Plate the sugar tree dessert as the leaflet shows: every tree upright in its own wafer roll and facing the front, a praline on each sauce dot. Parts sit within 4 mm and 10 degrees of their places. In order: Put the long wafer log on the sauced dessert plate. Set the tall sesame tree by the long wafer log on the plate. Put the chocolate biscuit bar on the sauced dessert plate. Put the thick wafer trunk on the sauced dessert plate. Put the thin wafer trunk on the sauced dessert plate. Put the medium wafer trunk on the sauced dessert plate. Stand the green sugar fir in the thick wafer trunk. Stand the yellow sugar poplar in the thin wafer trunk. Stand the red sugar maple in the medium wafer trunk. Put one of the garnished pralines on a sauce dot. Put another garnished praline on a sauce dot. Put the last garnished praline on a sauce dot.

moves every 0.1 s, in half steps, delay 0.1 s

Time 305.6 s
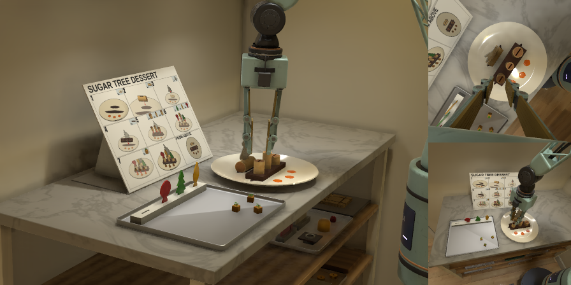C515 R536625715499600503600501495037e606448719

R433486445500522498496
R432492443498524500500
R432494441498524502493
R434494441498522502500
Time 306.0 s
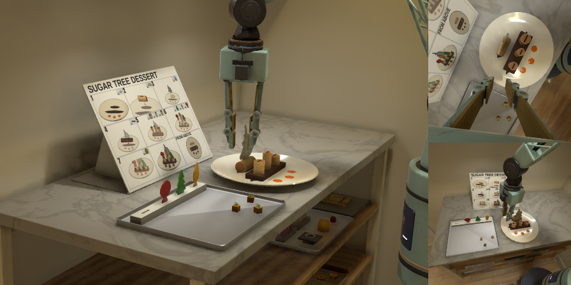C515 R522621704501600504598500479035e600451713

R436498441498518502497
R436498441498516502500
R438500439498514504497
R438504439498512504500
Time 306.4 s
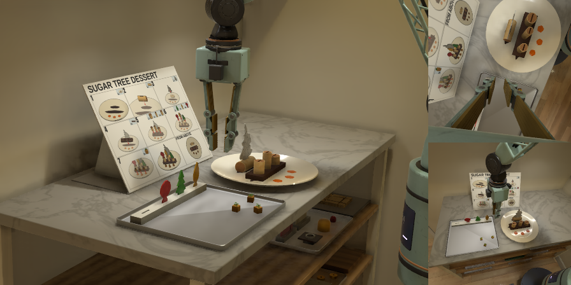C515 R510619693502600504594499466028e591457707

R438502439498512504497
R436500439498512502500
R438500439498510502500
R447508448498508502500
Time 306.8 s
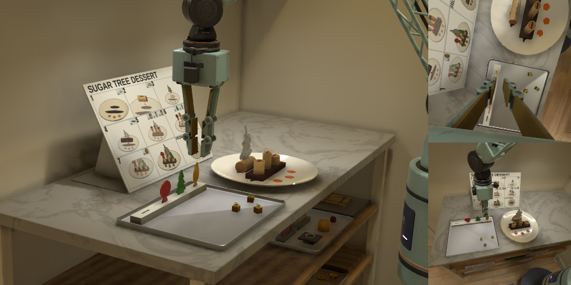C515 R495619678502600504590500456022e582463700

R460514462498508504500
R476522479
R493524491
R500518500
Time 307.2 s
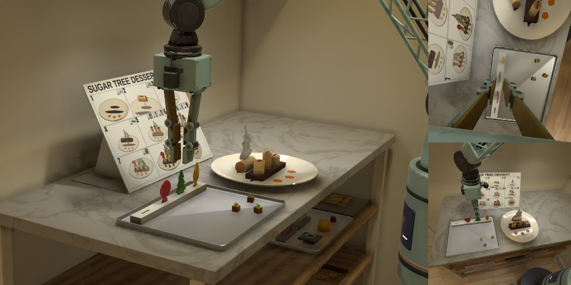C515 R486622669502600504587500451022e575469695

hold
hold
R500500500
hold
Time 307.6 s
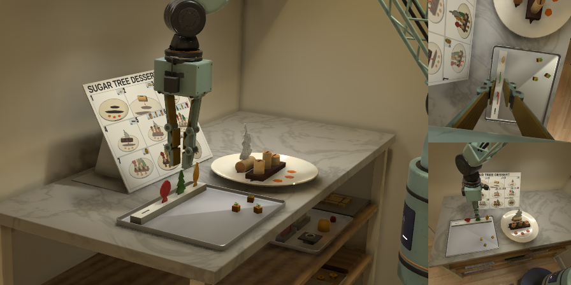C515 R486624669501600503587500451022e574469695

hold
R500510500500500500503
R500522500500500500496
R498528500
R498524498500500500492
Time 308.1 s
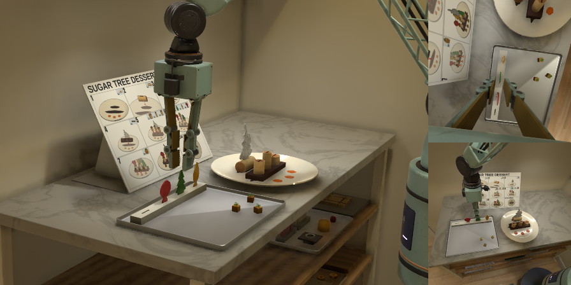C515 R486626669501600503587500451025e573470695

R498522498
R500522498
R500522500
R502522500
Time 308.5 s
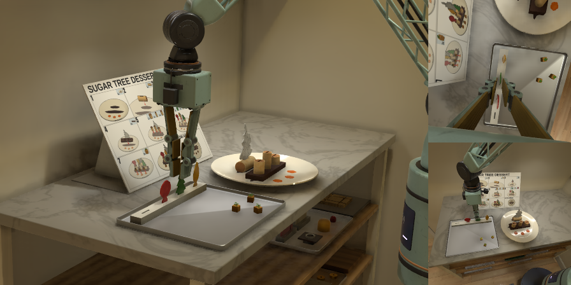C515 R486632669501600503587500451017e571473694

R500514500
R500504500500500500503
R500498500500500500503
R500500500500500500503
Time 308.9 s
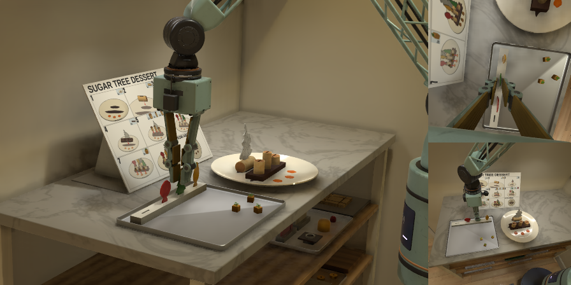C515 R486634669501600503587500451017e569474694

R500500500500500500495
hold
hold
hold
